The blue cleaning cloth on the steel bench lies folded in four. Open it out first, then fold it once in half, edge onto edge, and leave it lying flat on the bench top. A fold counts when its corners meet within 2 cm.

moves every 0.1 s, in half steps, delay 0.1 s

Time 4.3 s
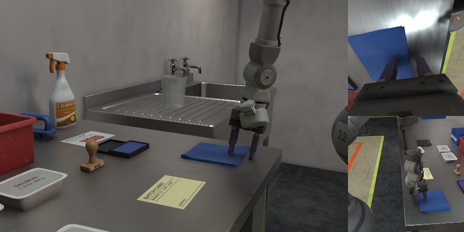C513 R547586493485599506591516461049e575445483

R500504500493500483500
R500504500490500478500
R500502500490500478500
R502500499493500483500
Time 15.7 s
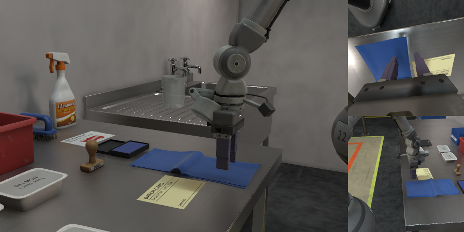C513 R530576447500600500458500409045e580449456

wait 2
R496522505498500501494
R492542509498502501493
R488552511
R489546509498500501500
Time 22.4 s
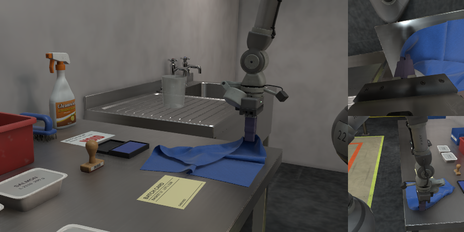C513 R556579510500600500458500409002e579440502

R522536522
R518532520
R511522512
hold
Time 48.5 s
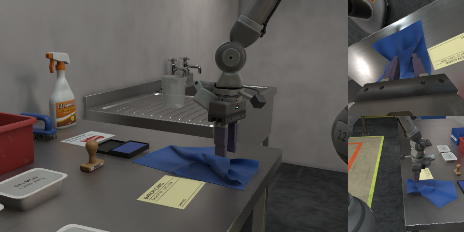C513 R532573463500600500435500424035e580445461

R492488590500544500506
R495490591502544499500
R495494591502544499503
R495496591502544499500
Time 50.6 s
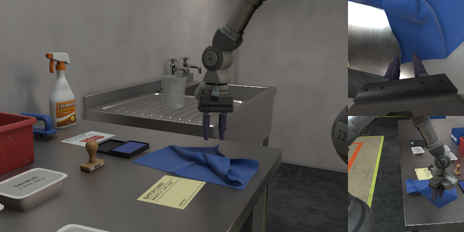C513 R529579505499600500400499495034e572450481

R509540488
R503530494
R502524499500500500493
R497514499
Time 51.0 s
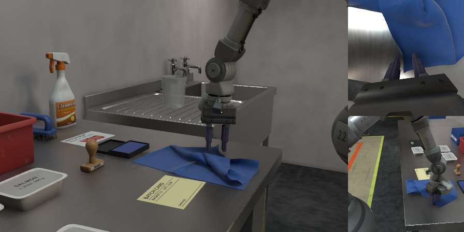C513 R531586504498600500400498498027e569454481

R493506500500500500493
R491502501
R491502501500500500490
R491502501500500500490
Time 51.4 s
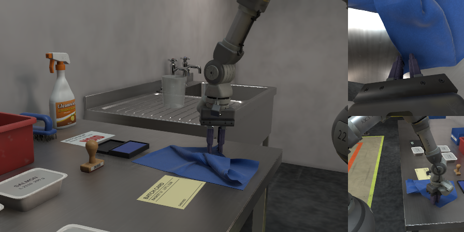C513 R530587504498600500400498498011e568456481

R490502499500500500497
R490502499
R490502499500500500503
hold
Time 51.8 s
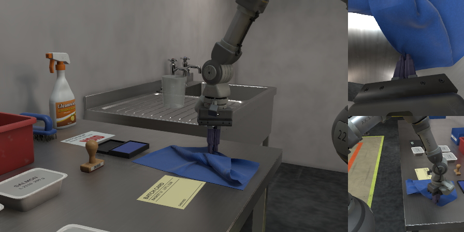C513 R528587503498600500400498498005e568456481

R496502500
hold
R498502501500500500495
hold
hold
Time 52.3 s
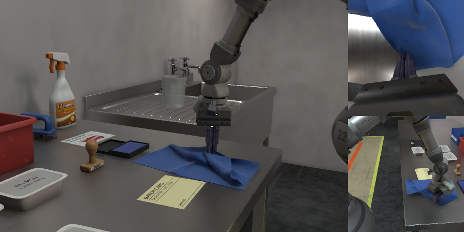C513 R527587503498600500400498498006e568457481

hold
hold
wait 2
R476470486501486497500
R454438471500472496500
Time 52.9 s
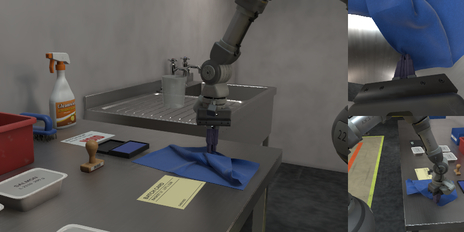C513 R527587503498600500400498498003e568457481

R433414460500458496500
R431412456501454497500
R431422456502452499500
R430432455500452500500
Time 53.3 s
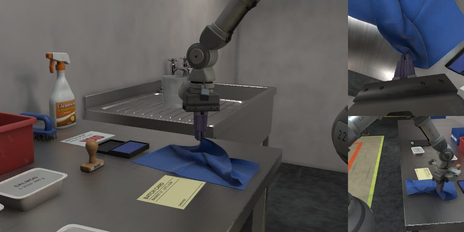C513 R517574497500600500403500475003e570454476

R430450455500452500500
R429468453500452500500
R429490453500452500500
R429506453498452501500
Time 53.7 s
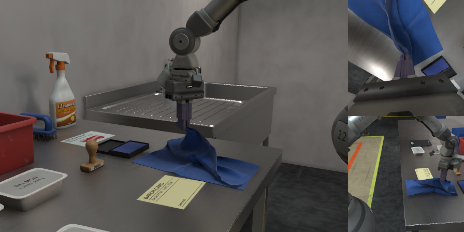C513 R505566489500600500414501449003e570454474

R430528455498452501500
R430544455498452501500
R430562455499452503500
R434570457499454503500
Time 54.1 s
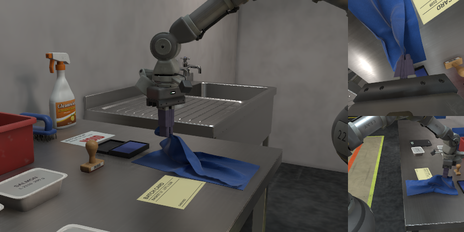C513 R493570481501600500432501427003e565465474

R452558468499466503500
R471536482499480503500
hold
hold
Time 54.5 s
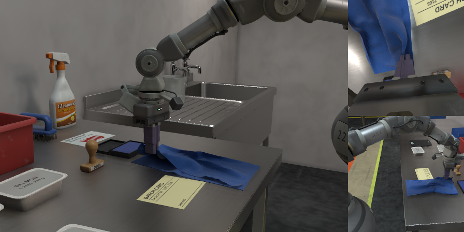C513 R485579476500600500446501416003e561481474

hold
hold
hold
R496514500
R489528502500498500500
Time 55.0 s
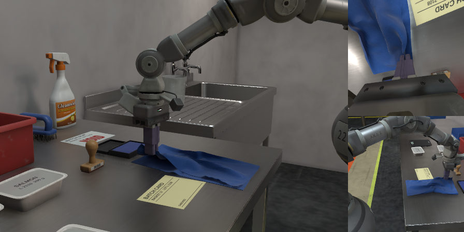C513 R485579476500600500447500415003e560481474

R488538503
R490534503
R497522502
hold
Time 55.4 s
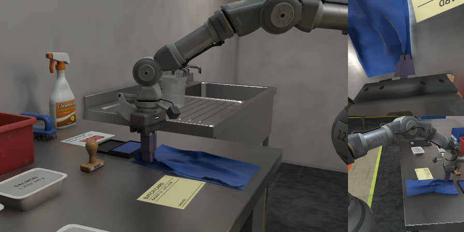C513 R483585476500600500447500415003e559488475

hold
R500500500
hold
hold
R500498500500500500523
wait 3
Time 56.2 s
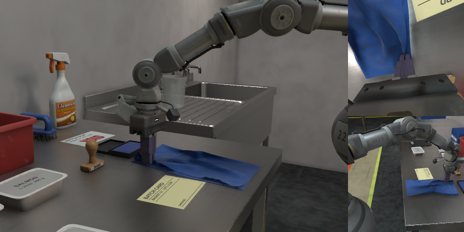C513 R483586476500600500447500415003e559489476

hold
hold
hold
hold
R504486502
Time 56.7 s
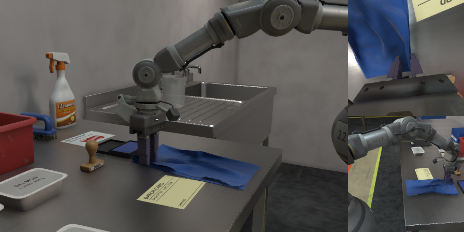C513 R483586476500600500447500415026e559489476

R507458508
R515434519500500500540
R531424538500500500540
R537438544499500498540
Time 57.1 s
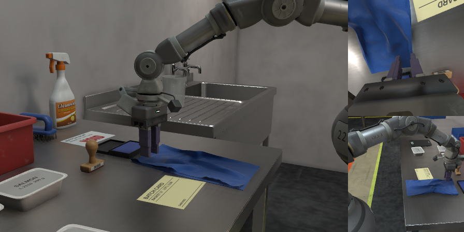C513 R485579478500600500447500415026e560483476

R529460534499500498540
R515480519501500497538
R507492508502500499500
R502498503
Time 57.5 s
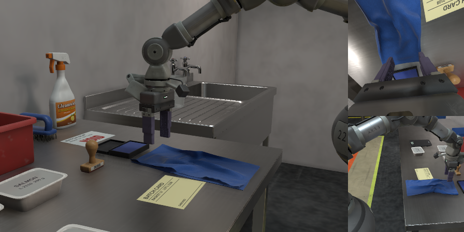C513 R489572483500600500447500415066e562472477

hold
hold
hold
hold
R500526512500500500493
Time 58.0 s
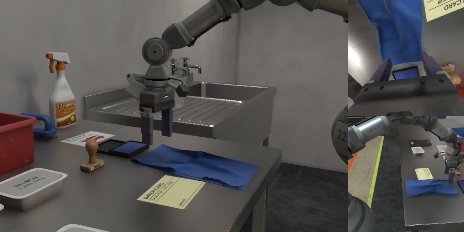C513 R489572484500600500447500415080e562472477

R499554522500500500490
R497572527
R497568523
R498552513
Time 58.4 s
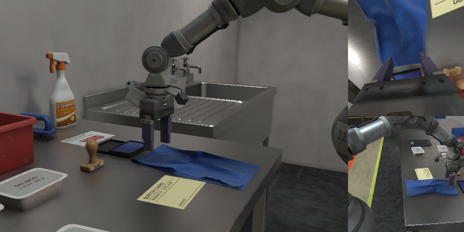C513 R489579486501600500447501415070e561477479

R501538506
R501522502
hold
hold
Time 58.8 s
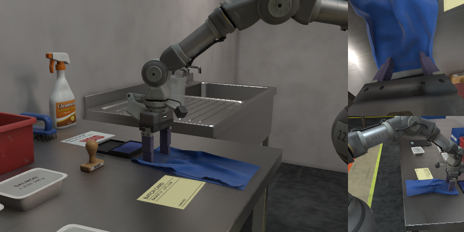C513 R488587488500600500447500415070e559482480

hold
hold
R495502496500496500500
R490502490500492500500
R485502486500488500500
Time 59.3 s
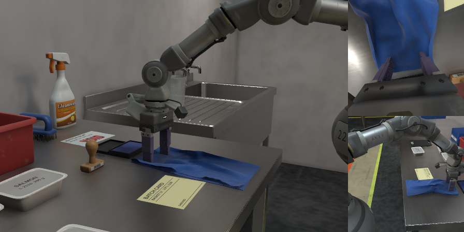C513 R488587488500600500448500414070e559483481

R486502483500486500500
R484502484500486500500
R484502484500486500500
R489502488
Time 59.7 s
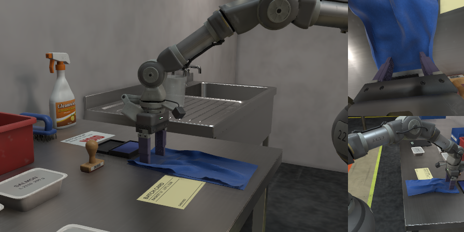C513 R485587485500600500455500411070e559485480

hold
hold
hold
R500486500
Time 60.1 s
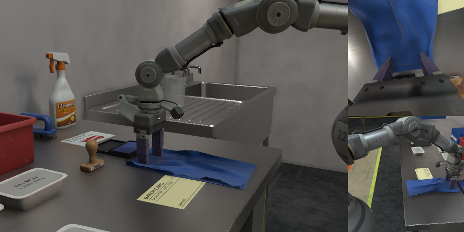C513 R484587484500600500458500409070e559488480

R500468500
R500442500
R502428499
R502438499
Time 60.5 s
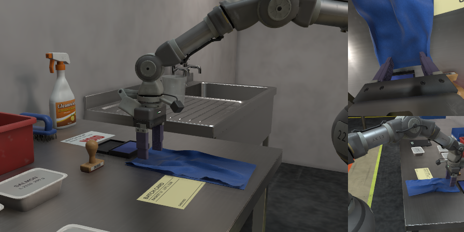C513 R484581484500600500458500409070e559484480

R502462499
hold
hold
hold
